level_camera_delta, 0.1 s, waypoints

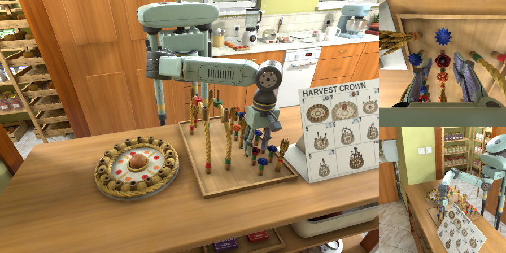R 207 434 539, 0 100 1, -97 0 -23, 49. Base. Camera 522, -2 54 84, 100 4 0

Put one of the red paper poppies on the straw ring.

R500520500500501500500 B500500500
